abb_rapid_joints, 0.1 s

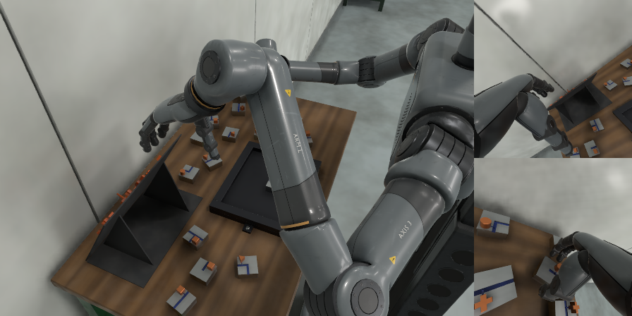R joints 29 35 -27 85 14 -75 56, 671 -307 35, 0 0 -100, 90 -44 0, 61, tips 17 8 123, 27 86 125, 6 86 124, -13 40 67. L joints 21 75 16 126 75 -99 37, 493 353 375, 0 0 -100, -100 0 0, 96, tips 17 13 122, 29 -106 123, 6 -107 125, -18 -107 121. Torso joints 689. Base. Camera 194 770 836, 30 -65 -70, -91 -41 -1
T_ROB_R: MoveAbsJ [28.6,35.5,-27.2,85.5,13.8,-74.5,56.4], vmax, fine, tool0;
T_ROB_R: g_MoveTo 60.6;
T_ROB_R: Set_thumb [17.0,8.4,123.4];
T_ROB_R: Set_index [27.1,85.5,124.7];
T_ROB_R: Set_middle [5.6,85.6,124.4];
T_ROB_R: Set_ring [-13.1,40.2,66.9];
T_ROB_L: MoveAbsJ [21.3,75.0,16.3,126.4,75.5,-99.4,36.5], vmax, fine, tool0;
T_ROB_L: g_MoveTo 96.0;
T_ROB_L: Set_thumb [16.8,12.6,122.0];
T_ROB_L: Set_index [29.1,-106.0,123.5];
T_ROB_L: Set_middle [5.6,-106.9,124.6];
T_ROB_L: Set_ring [-18.0,-107.0,121.0];
Set_torso [688.5];
Set_base [0.0,0.0,0.0];

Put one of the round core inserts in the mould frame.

T_ROB_R: MoveAbsJ [27.9,35.0,-27.5,84.5,12.9,-72.6,57.0], vmax, fine, tool0;
T_ROB_R: g_MoveTo 61.0;
T_ROB_R: Set_thumb [17.1,8.1,123.4];
T_ROB_R: Set_index [27.0,85.2,124.7];
T_ROB_R: Set_middle [5.6,86.0,124.3];
T_ROB_R: Set_ring [-13.1,40.2,67.2];
T_ROB_L: MoveAbsJ [21.3,74.9,16.4,126.5,75.5,-99.4,36.5], vmax, fine, tool0;
